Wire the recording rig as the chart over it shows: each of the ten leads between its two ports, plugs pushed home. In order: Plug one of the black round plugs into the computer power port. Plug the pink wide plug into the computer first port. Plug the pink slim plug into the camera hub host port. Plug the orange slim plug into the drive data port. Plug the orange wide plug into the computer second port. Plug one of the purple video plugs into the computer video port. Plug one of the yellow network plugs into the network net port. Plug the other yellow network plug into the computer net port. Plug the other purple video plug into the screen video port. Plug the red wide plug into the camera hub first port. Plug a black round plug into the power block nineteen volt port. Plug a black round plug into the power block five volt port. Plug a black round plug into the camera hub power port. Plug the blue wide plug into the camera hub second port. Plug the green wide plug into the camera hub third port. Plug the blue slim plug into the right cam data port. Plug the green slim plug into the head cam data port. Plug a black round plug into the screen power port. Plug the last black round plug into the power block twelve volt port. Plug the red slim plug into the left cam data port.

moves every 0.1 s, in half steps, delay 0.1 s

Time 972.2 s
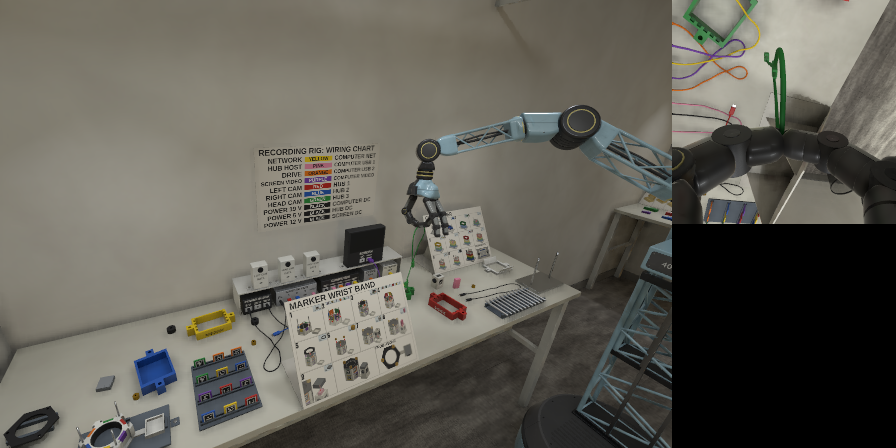C522 R578615528498598480569487429000t500489659i530595676m500507662r470595676e691520522

R494562499
R500568502500500502500
R502568500
R504564499
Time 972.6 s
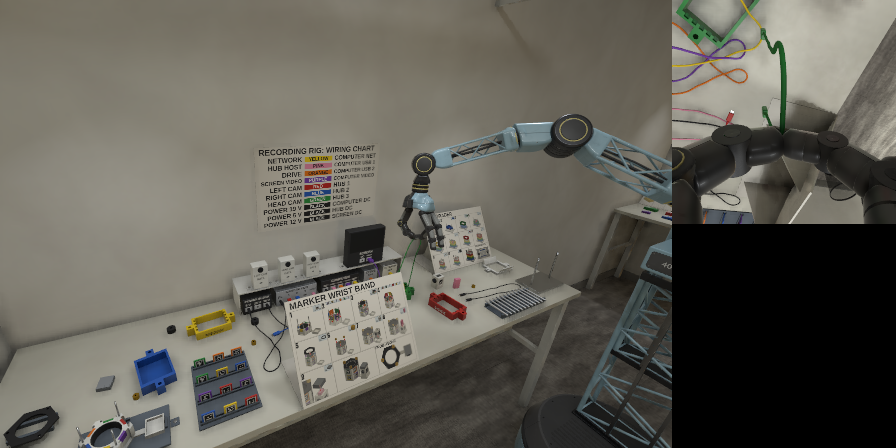C522 R576626527498598480570487430000t500489659i530595676m500507662r470595676e687527522

R509566494
R513568486
R523570476
R533572468
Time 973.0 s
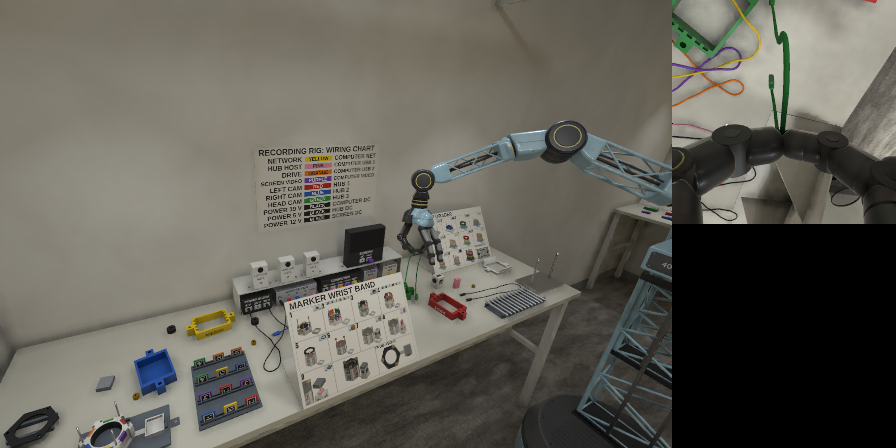C522 R577641526498598480570488430000t500489659i530595676m500507662r470595676e686532524

R543572462
R548574457
R549574453
R547574453e501506506
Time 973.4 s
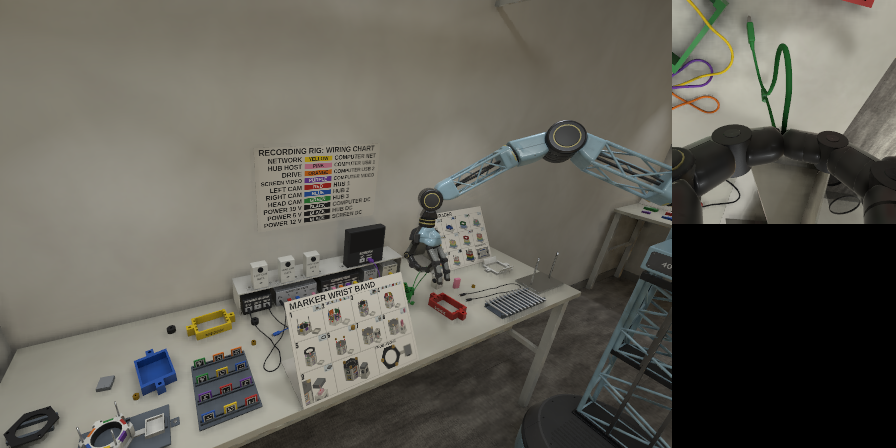C522 R586659518497598481570488430000t500489659i530595676m500507662r470595676e687531525

R545572450500498500500
R547574451
R549574451500496500500
R550572456500494500500
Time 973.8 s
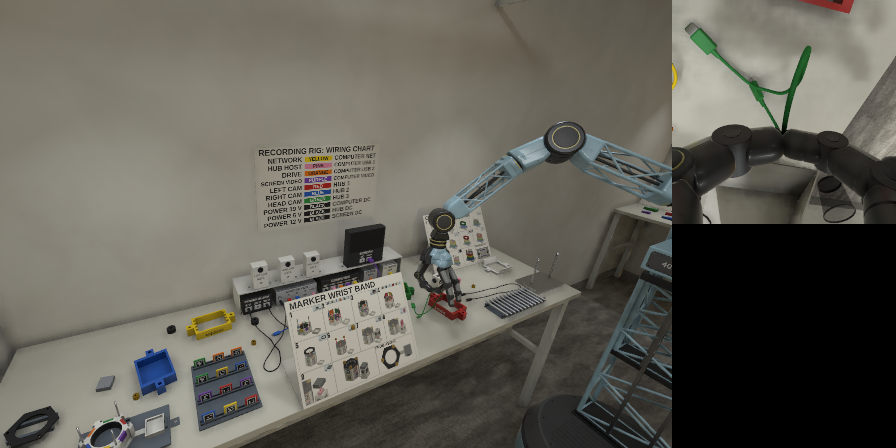C522 R596675507497598481571488430000t500489659i530595676m500507662r470595676e687532525

R549568463
R546562469498496500500
R545556473
R542552474500496500500
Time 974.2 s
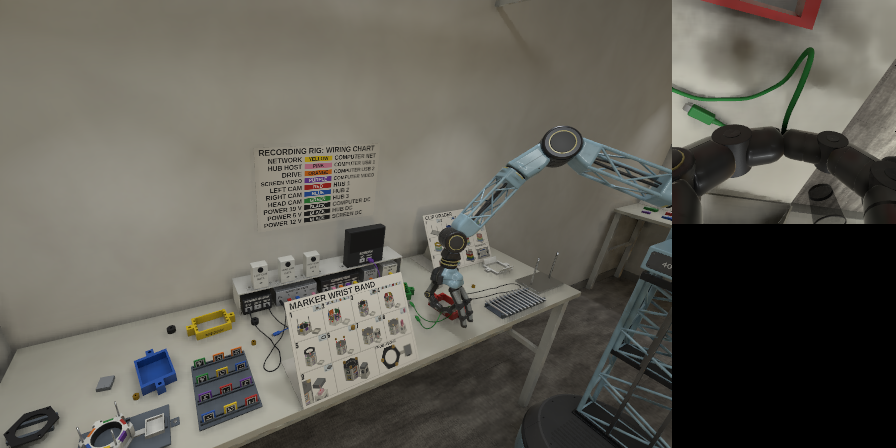C522 R605688500498598480573488432000t500489659i530595676m500507662r470595676e685536525

R538552475500496500500
R532548476500496500500
R521530486
R507510495
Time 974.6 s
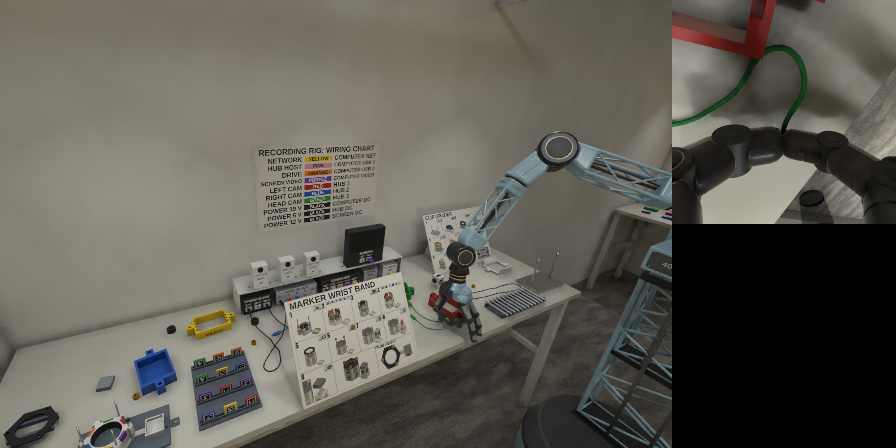C522 R615701494499598480575488435000t500489659i530595676m500507662r470595676e683540524

hold
hold
R500498500
hold
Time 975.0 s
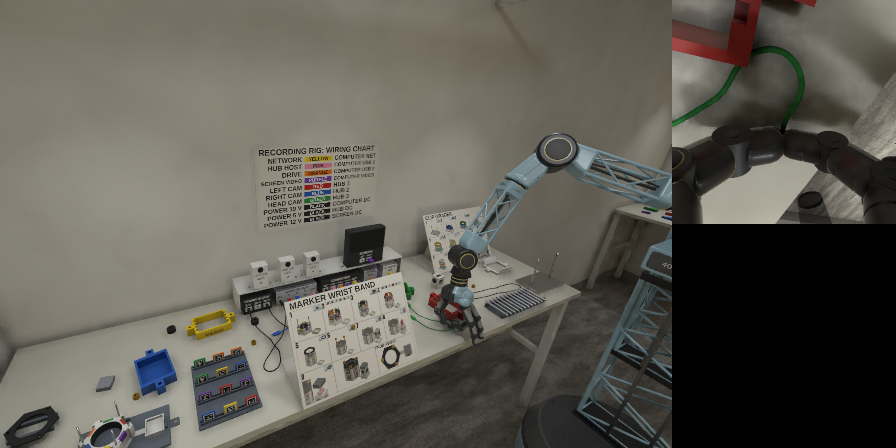C522 R616703493499598480575488435000t500489659i530595676m500507662r470595676e683541524

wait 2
Rt500504497i500504499m500493495r500504498
Rt500497498i500514493m500502497r500515492
R500500498t500490499i500524485m500512498r500517491
R500498498t500488500i500522485m500514500r500521487
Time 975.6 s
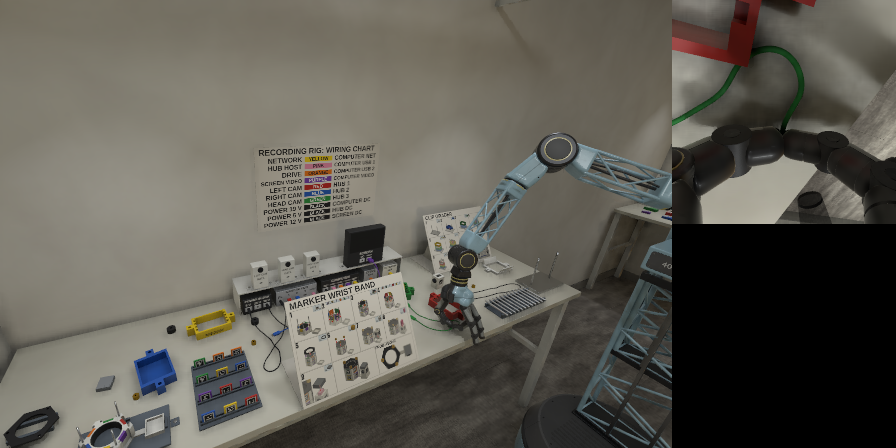C522 R616702493499598480575488435000t500488658i530600674m500507661r470600674e683541524

R502484500t500490500i500515488m500512501r500516489
R502468500i500508493r500512490
R500456500
R495450503500504498500t500503500m500497500r500503497
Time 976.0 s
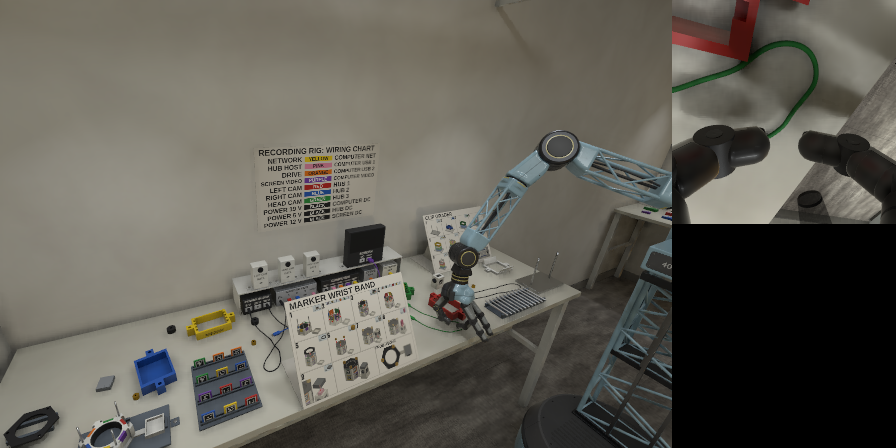C522 R616699493499598480575488435021t500477658i530622658m500521660r470622660e684538524

R480444518500530498500t500504500i500501500m500497499r500502498
R466442534502558500500t500506499i500498503m500495498r500499501
R458442544502572500500t500502500i500500501m500498500r500503497
R456446544502572500500i500499501m500498500
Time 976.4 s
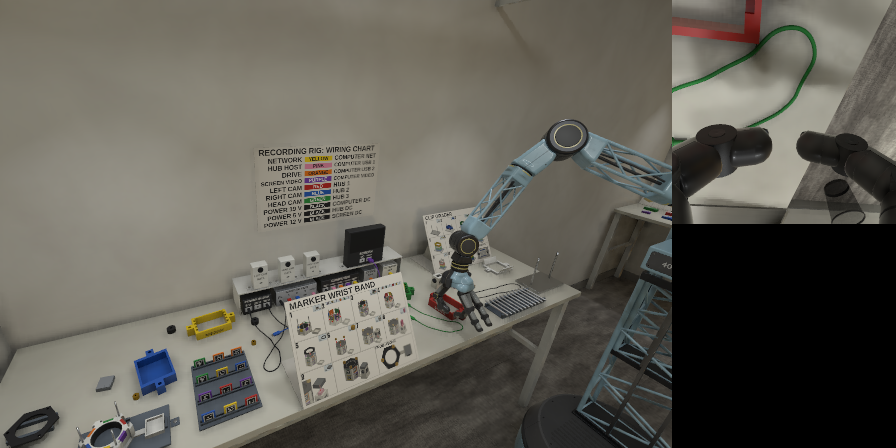C522 R612688497495598482559488420015t500480657i530625657m500519659r470620661e686528522

R456456544502572500500t500499501i500501499m500500501r500504496
R456466542502572500500r500505496
R456480544502574500500r500503497
R458496544502574500500i500502498r500504496
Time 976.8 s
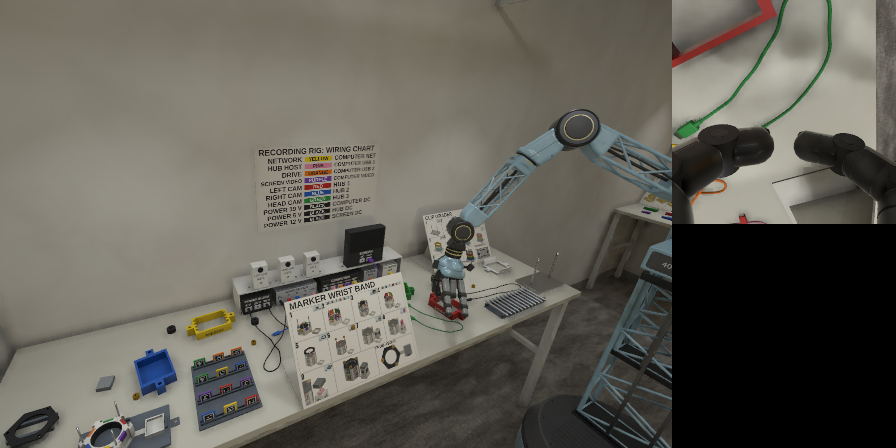C522 R602678506486598488508489401014t500480658i530623658m500517660r470621660e686520514

R456508544502572500500r500502498
R456518544504572501500
R456526544504572499500
R456534544504572499500
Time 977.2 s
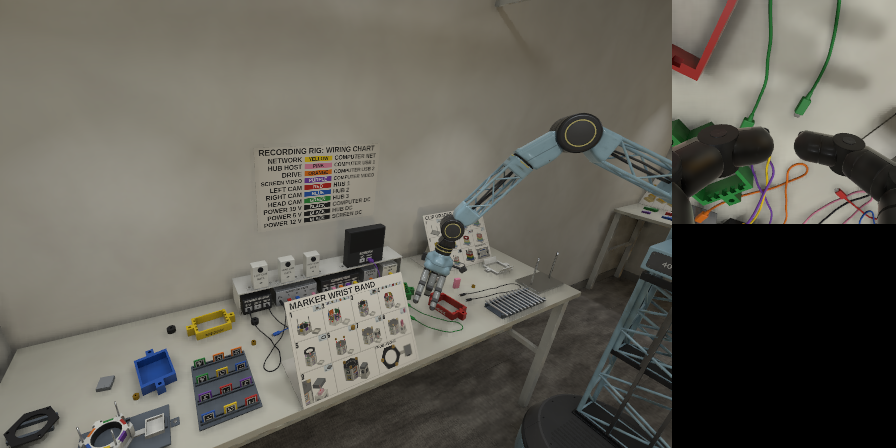C522 R593679516482598497455489412014t500480658i530623659m500517660r470625657e679523503

R454536545504572501500
R457534540502568500500
R475520523502542500500e472544457
R492508509e487518475
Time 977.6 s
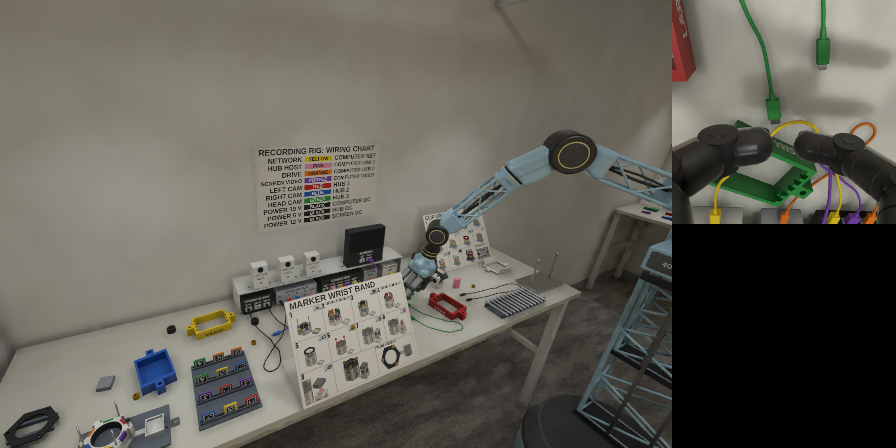C522 R583686526485599507416491447014t500480658i530623659m500517660r470625656e670535491

Re496502489
hold
hold
hold
